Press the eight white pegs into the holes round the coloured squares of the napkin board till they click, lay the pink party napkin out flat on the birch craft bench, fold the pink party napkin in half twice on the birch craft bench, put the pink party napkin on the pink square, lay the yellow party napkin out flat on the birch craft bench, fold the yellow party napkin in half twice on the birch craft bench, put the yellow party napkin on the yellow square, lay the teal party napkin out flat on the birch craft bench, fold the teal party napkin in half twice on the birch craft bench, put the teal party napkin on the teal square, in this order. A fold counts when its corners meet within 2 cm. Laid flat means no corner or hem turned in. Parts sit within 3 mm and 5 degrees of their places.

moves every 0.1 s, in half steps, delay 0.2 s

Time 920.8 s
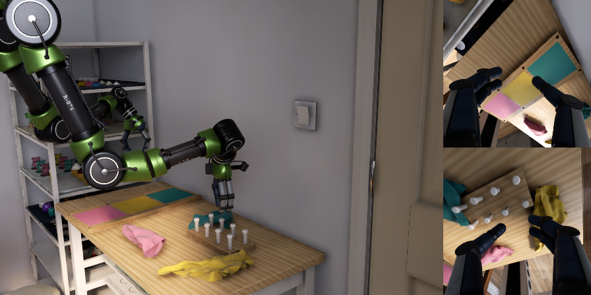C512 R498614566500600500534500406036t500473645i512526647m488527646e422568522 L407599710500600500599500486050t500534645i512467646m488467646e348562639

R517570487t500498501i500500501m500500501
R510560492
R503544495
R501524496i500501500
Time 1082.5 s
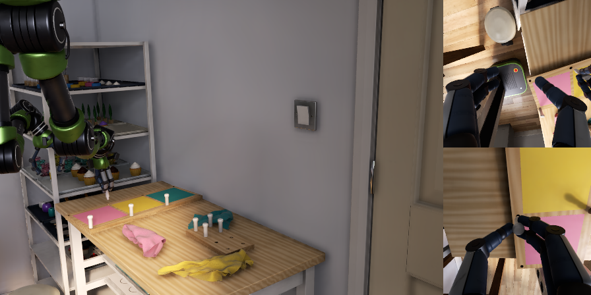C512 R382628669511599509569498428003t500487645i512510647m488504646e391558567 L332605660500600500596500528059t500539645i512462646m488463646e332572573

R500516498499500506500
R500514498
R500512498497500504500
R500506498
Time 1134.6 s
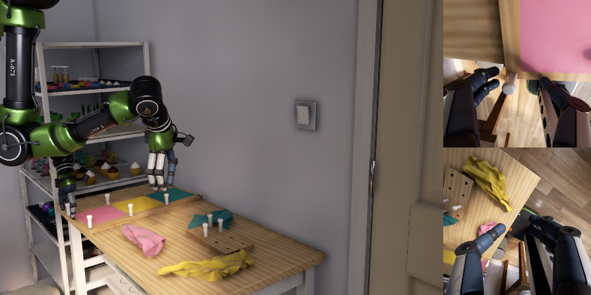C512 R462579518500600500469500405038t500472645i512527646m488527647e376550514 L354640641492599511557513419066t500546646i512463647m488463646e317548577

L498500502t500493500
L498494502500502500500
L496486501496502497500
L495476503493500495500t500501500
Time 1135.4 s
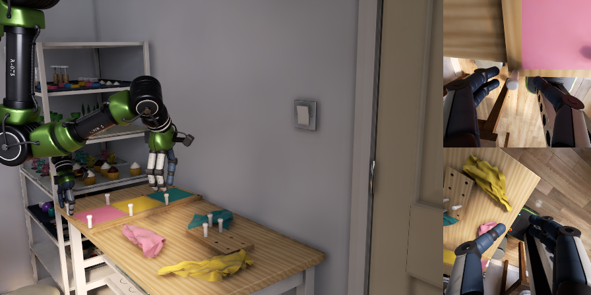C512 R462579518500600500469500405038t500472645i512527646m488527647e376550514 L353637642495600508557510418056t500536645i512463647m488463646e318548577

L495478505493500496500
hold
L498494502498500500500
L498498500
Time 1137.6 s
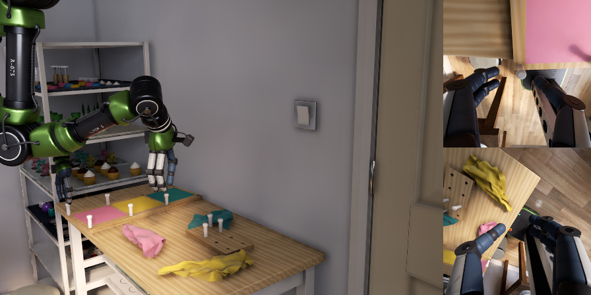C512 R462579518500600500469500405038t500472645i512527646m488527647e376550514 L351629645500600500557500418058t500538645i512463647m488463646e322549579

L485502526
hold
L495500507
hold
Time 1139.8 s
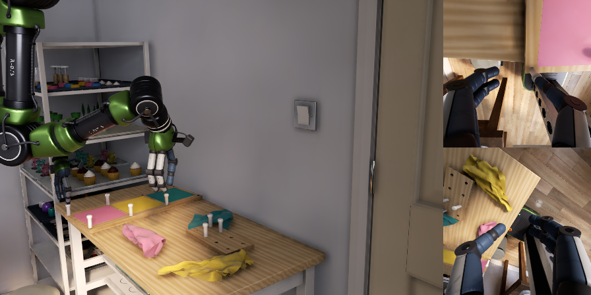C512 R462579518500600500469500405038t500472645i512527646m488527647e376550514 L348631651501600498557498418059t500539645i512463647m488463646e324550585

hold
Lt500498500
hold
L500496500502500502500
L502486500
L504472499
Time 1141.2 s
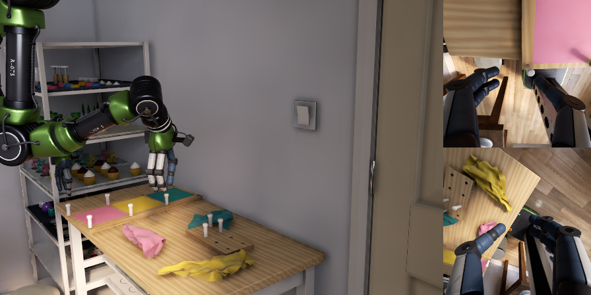C512 R462579518500600500469500405038t500472645i512527646m488527647e376550514 L350622650500600500557500418058t500538646i512463647m488463646e323550582

L502498498t500499500i500501500
R500496500 L517490497500498500500t500491500i500509500m500509500
R500494500 L533482496500494500500t500496499i500503500m500503500
R500490500 L556470497500490500500t500485496i500512498m500512498
R502488500 L571460494500488498500t500495500i500505500m500505500
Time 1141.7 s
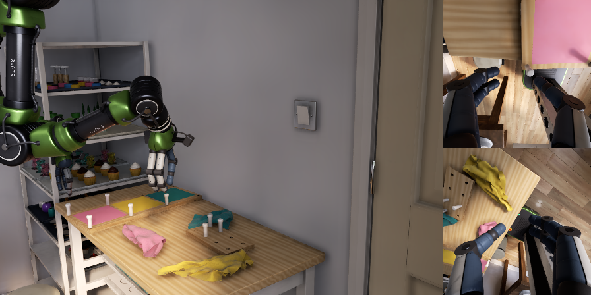C512 R462579518500600500469500405038t500472645i512527646m488527647e376550514 L351621650500600500557500418055t500536646i512464647m488464646e323550582

R502484502 L581452494500486498500
R502484502500502500500 L583450492500486498500t500498500i500503500m500502500
R502484502 L584450490498486498500t500484495i500513497m500513497
R502484500 L584450488498486498500t500496500i500503500m500502500
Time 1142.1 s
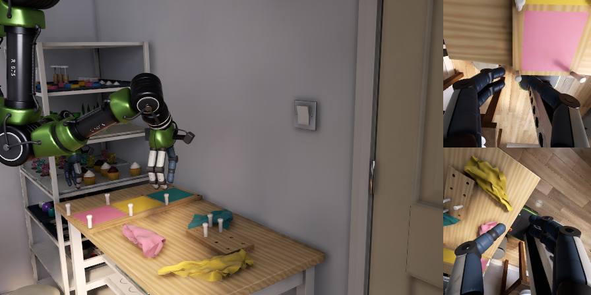C512 R463577519500600500468500405038t500472645i512527646m488527647e377550514 L361616649500600500562500422038t500527645i512472646m488472646e320550583

R502486500 L584450488498484498500t500490497i500508498m500508498
R502486502 L584450488500486498500t500509503i500494502m500495502
R502484502 L583452484500488498500t500508502
R502484502 L582452479
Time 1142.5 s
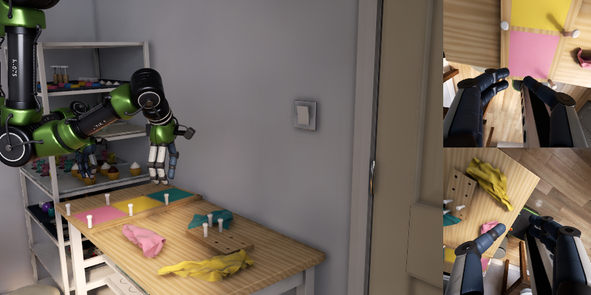C512 R463575519500600500468500405038t500472645i512527646m488527647e378550513 L376607648500600500569500427023t500519643i512479645m488478645e319550587

R502484500 L580452475
R502484500500502500500 L577448472i500499500
R502484500 L573448470
R504484501 L573446470
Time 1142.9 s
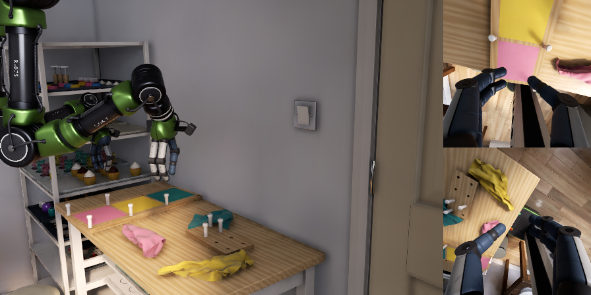C512 R464572519500600500468500405038t500472645i512527646m488527647e379550513 L390599645500600500572500431035t500526645i512474647m488475646e321551593

R504484501 L574446468
R502484500 L574448468
R502484502 L576448466
R500484502 L578448468
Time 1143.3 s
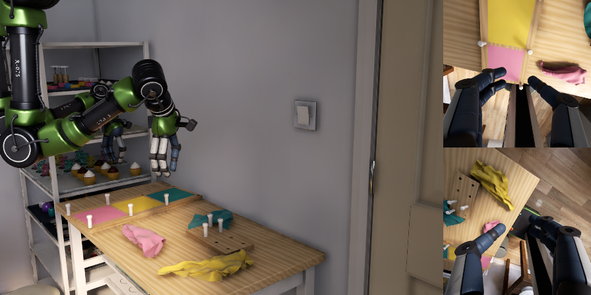C512 R465570520500600500467500406038t500472645i512527646m488527647e381551513 L403591641500600500572500431035t500527645i512474647m488475647e325551598

R502484502 L576446468
R502484502500502500500 L574446468
R502484502 L574446468
R502484502 L574446466
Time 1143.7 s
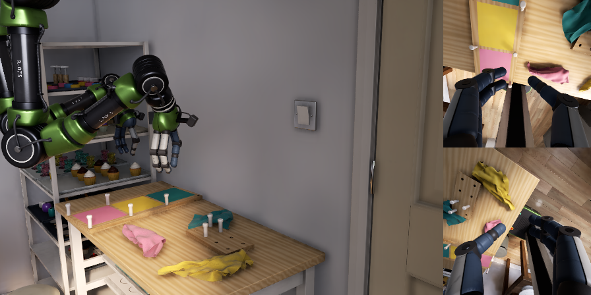C512 R465567520500600500467500406038t500472645i512527646m488527647e383551513 L416582635500600500572500431035t500527645i512474647m488475647e333551604

R502484502 L576446466
R502484502 L576446468
R502484500 L577446470
R502486500 L573448472
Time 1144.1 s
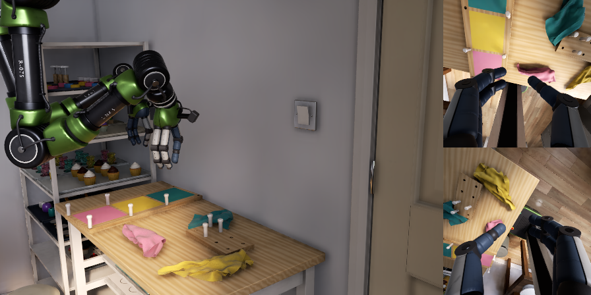C512 R466565521500600500466500406038t500472645i512527646m488527647e385551512 L429573630500600500572500431035t500527645i512474647m488475647e344549608

R500488500 L562456474
R500490500 L549464479
R498492500 L529476487
hold
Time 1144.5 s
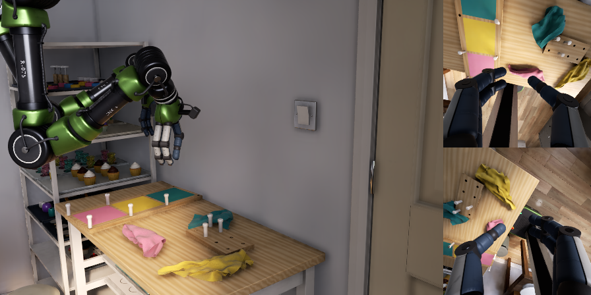C512 R467563521500600500466500406038t500472645i512527646m488527647e387551512 L442565626500600500572500431035t500527645i512474647m488475647e356546610

R496498501500502500500
hold
L496500499500498500500
hold
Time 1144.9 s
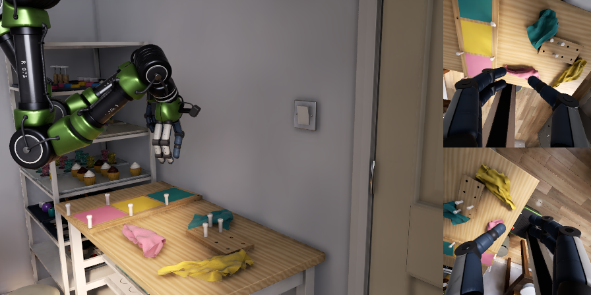C512 R467562521500600500466500406038t500472645i512527646m488527647e388551512 L446562624500600500572500431035t500527645i512474647m488475647e360545611

hold
L498498500
R498500500 L498500500
R498508500e500510500 L498508502e502508502
R498520500e500522500 L498520502e502522500
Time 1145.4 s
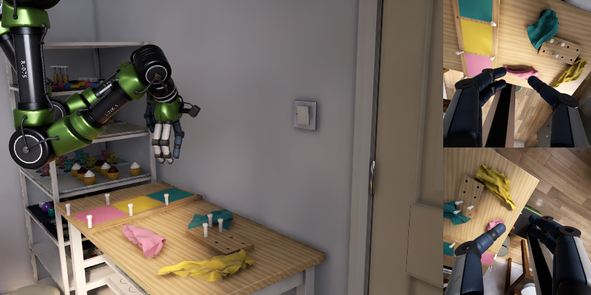C512 R467562521500600500465500406038t500472645i512527646m488527647e387551512 L446562624500600500573500432035t500527645i512474647m488475647e359545611

R496534499e502536500 L496534499e502536500
R496544499e500546500 L498546500e500546500
R498556500e496550501 L498556500e498552500
R498560500e494552501 L498562500e496554499
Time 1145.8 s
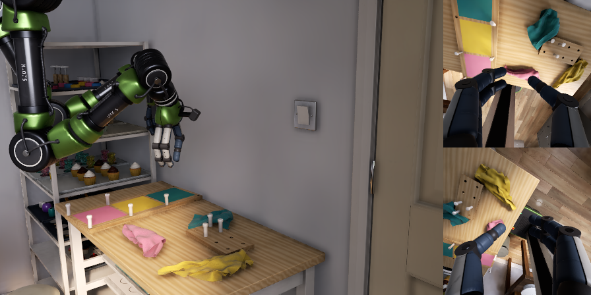C512 R467565521500600500465500406038t500472645i512527646m488527647e387554512 L446565624500600500573500432035t500527645i512474647m488475647e359548611

R498558500e496552501 L496558499e498554500
R498554500e498552500 L496554499e500552500
R498552500e500552500 L498552500e500552500
R498550500e502552500 L498548500e502552500
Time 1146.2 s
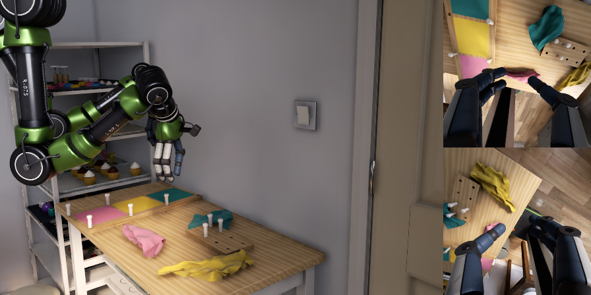C512 R467575521500600500465500406038t500472645i512527646m488527647e386563512 L446575624500600500573500432035t500527645i512474647m488475647e359556611

R498550500e500552500 L498550500e502552500
R498548500e502552500 L498548500e502552500
R496550499e500552500 L498552500e500552500
R496550499e500552500 L498550500e502552500
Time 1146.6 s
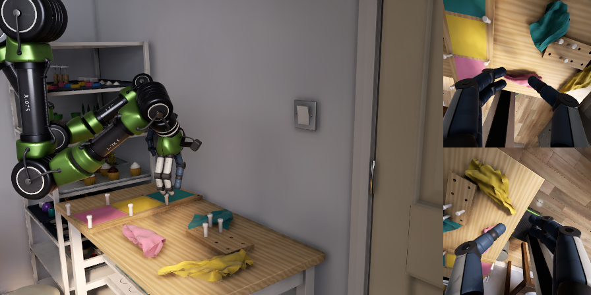C512 R467584521500600500465500406038t500472645i512527646m488527647e386571512 L446584624500600500573500432035t500527645i512474647m488475647e359565611

R496552499e500552500 L496552499e500552500
R498548500e502552500 L496548499e502552502
R498550500e502552500 L498550502e502552502
R498548500e502552500 L498548502e502552502
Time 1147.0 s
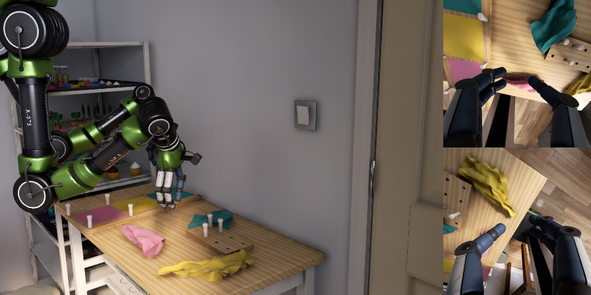C512 R466592521500600500465500406038t500472645i512527646m488527647e386580512 L446593624500600500573500432035t500527645i512474647m488475647e359574611

R498552500e500552500 L498552500e502552500
R498552500e500552500 L498552500e500552500
R498550500e500552500 L498550500e502552500
R498550500e502552500 L498550500e502552500
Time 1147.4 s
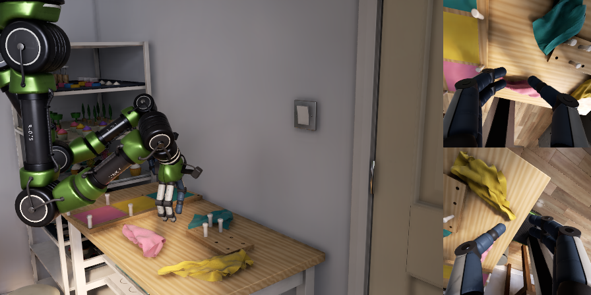C512 R466601521500600500465500406038t500472645i512527646m488527647e386589512 L446601624500600500573500432035t500527645i512474647m488475647e359583611

R498548500e502554500 L498548500e502552500
R498542500e506554499 L498542500e504552503
R498532500e508548500 L498532500e505544503
R498520500e506532499 L498520500e504530503
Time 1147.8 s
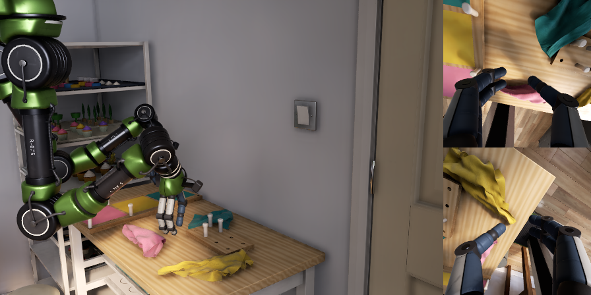C512 R467610521500600500465500406038t500472645i512527646m488527647e386597512 L446610624500600500573500432035t500527645i512474647m488475647e359591611

hold
hold
hold
L498500498
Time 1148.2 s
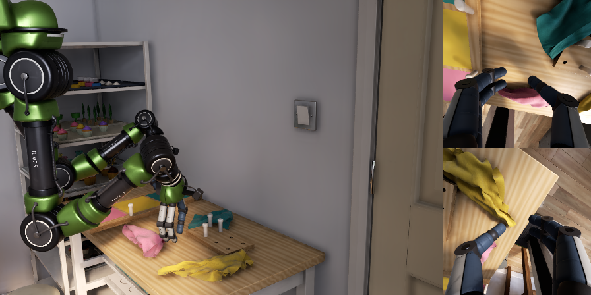C512 R467614521500600500465500406038t500472645i512527646m488527647e388604512 L446614624500600500573500432035t500527645i512474647m488475647e360597611

L511502486500504500500
L526502472500506500500
L541504455500510500500
L554504441500512500500
L562504433500514500500
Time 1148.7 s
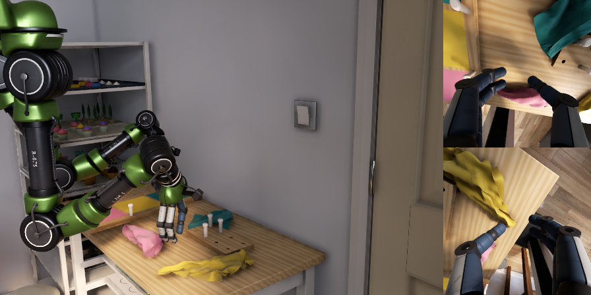C512 R466614521500600500465500406038t500472645i512527646m488527647e387604512 L447615622500600500572500430035t500527645i512474647m488475647e361597611

L567506430498514500500
L569504430498514498500
L571504430498514498500
L571504430500514498500
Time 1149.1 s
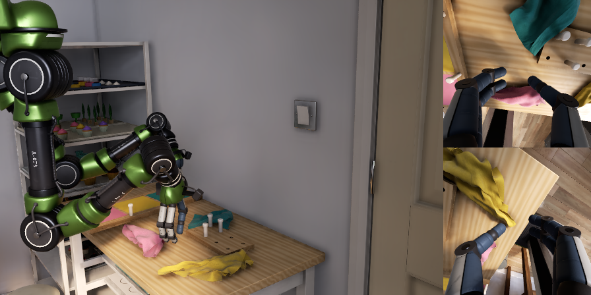C512 R467614521500600500465500406038t500472645i512527646m488527647e387604512 L458616612499600500566501425035t500527645i512474647m488475647e369594609

L571506430500514498500
L569504428500514500500
L569506428500514500500
L564516433500514498500
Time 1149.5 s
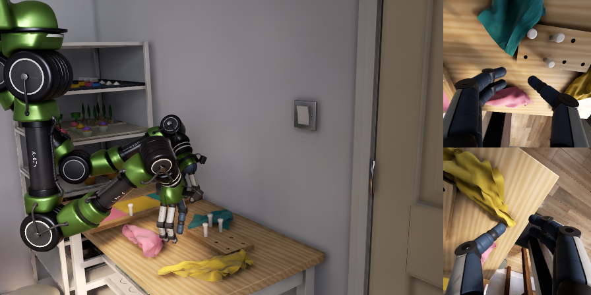C512 R467614521500600500465500406038t500472645i512527646m488527647e387604512 L470617600500600500560500420035t500527645i512474647m488475647e378588605

L556532442498512498500
L536542462
L516542481
L501530494
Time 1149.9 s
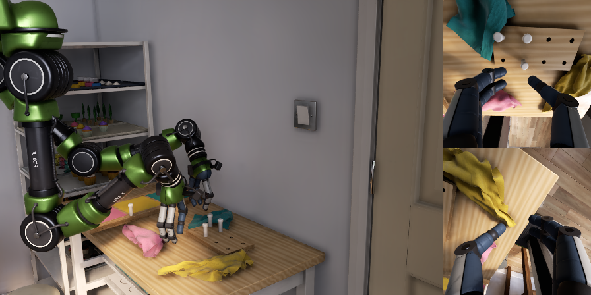C512 R467614521500600500465500406038t500472645i512527646m488527647e387604512 L482620589499600500553501415035t500527645i512474647m488475647e388581601

hold
hold
hold
hold
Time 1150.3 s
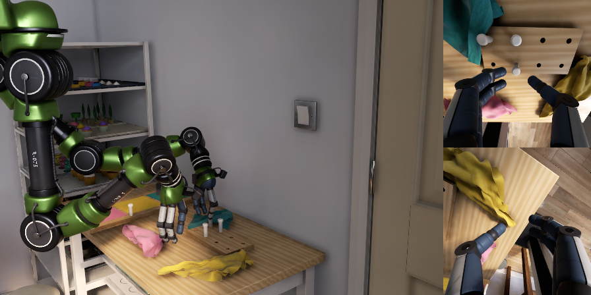C512 R467614521500600500465500406038t500472645i512527646m488527647e387604512 L484625587500600500552500415035t500527645i512474647m488475647e389580601

hold
hold
L498498502
L498496502
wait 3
L496508499
L496518499
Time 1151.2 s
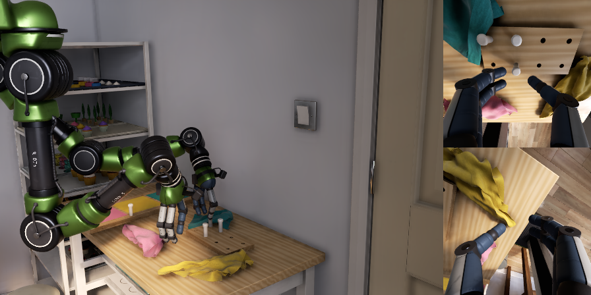C512 R467614521500600500465500406038t500472645i512527646m488527647e387604512 L484625587500600499552500415035t500527645i512474647m488475647e389580601

L494530499502500500500
L496536499
L496534499
L498528500
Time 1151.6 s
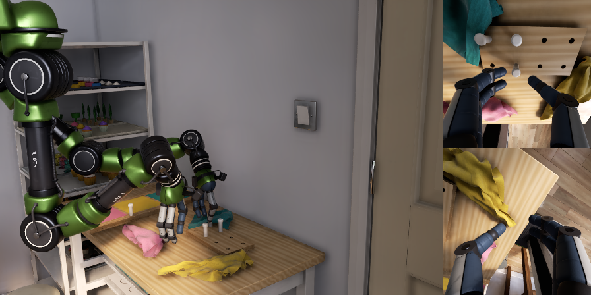C512 R467614521500600500465500406038t500472645i512527646m488527647e387604512 L484628587500600500552500415035t500527645i512474647m488475647e389581601

L498518500
hold
hold
L498498500
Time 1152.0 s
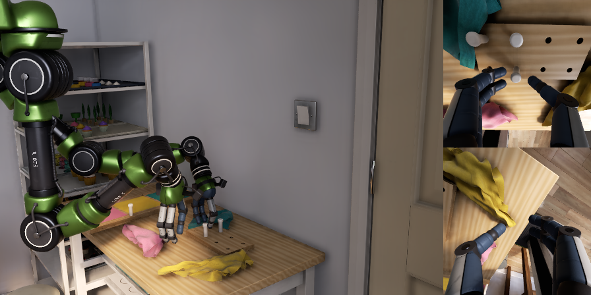C512 R467614521500600500465500406038t500472645i512527646m488527647e387604512 L484633586500600500552501415035t500527645i512474647m488475647e388581600

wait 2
L500496502t500492500i500509500m500508500
Lt500488500i500512500m500512500
L500496502t500488500i500512500m500512500
Lt500497499i500503499m500503499
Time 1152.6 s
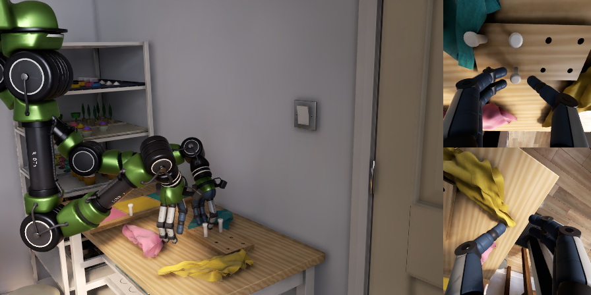C512 R467614521500600500465500406038t500472645i512527646m488527647e387604512 L484634586500600500552500415029t500524645i512477647m488477647e388581600

Lt500486495i500512496m500511496
Lt500497499i500503499m500503499
Lt500486494i500512496m500512496
Lt500490496i500508497m500509497
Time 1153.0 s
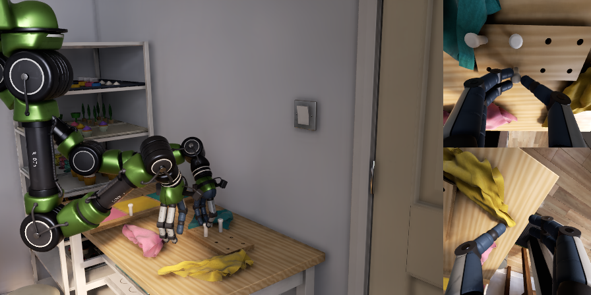C512 R467614521500600500465500406038t500472645i512527646m488527647e387604512 L484633587500600500552500415007t500512644i512488645m488487645e389581600

R498498502 Lt500494497i500505498m500506498
Lt500496499
hold
Lt500496499i500505498m500506498
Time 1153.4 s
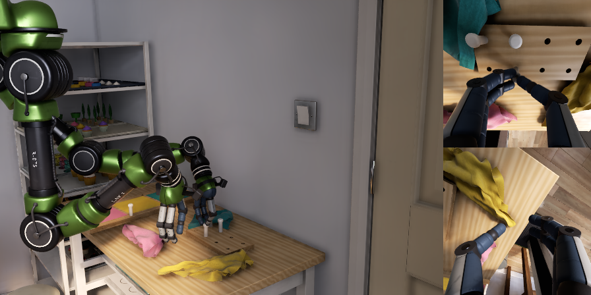C512 R467614521500600500465500406038t500472645i512527646m488527647e387604512 L484633586500600500552500415001t500508642i512490645m488489645e389580600

Lt500495498i500506498m500507498
Lt500494498
Lt500493497i500507497m500508497
Li500508497
L498498500t500492496m500509496
Lt500491496i500509496m500510496
Lt500490496
Lt500489495i500510495m500511495
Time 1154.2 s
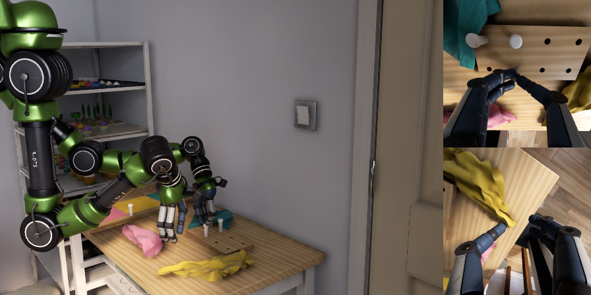C512 R467614521500600500465500406038t500472645i512527646m488527647e387604512 L484633587500600500552500415001t500508642i512490645m488490646e389580600

Lt500491496i500509496m500510496
Lt500499499i500501498m500502498
Lt500511502i500491500m500492500
Lt500517503i500486501m500487501
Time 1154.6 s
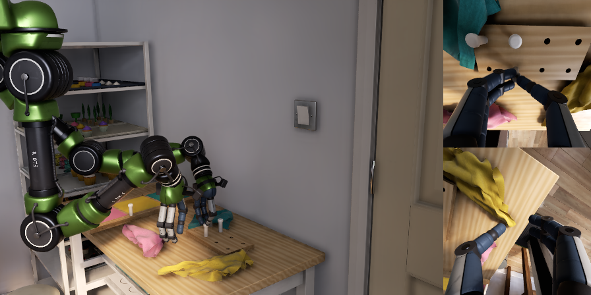C512 R467614521500600500465500406038t500472645i512527646m488527647e387604512 L484633586500600500552500415001t500508642i512490645m488490646e389580600

Lt500519504i500486502m500486502
Lt500512502m500491501
Lt500504501
Lm500499500
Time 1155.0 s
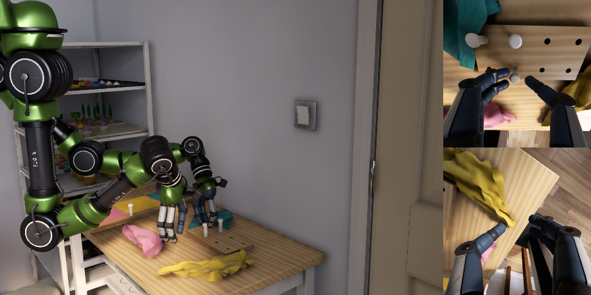C512 R467614521500600500465500406038t500472645i512527646m488527647e387604512 L484633586500600500552500415029t500524645i512478646m488478646e389580600

Lt500499500
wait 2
L496504501
L494510501
L492516498
L492518498
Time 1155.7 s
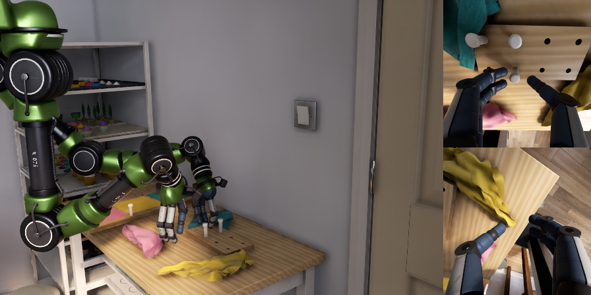C512 R467614521500600500465500406038t500472645i512527646m488527647e387604512 L484633586500600500552500415032t500526646i512476646m488476646e389580600

L492516498
L492512500
hold
hold
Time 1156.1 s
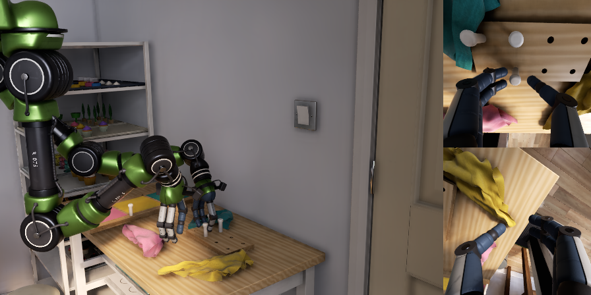C512 R467614521500600500465500406038t500472645i512527646m488527647e387604512 L484636586500600500552500415032t500526646i512476646m488476646e388581600

hold
L498500502t500495500i500504500m500504500
Lm500505500
Lt500495500i500504500
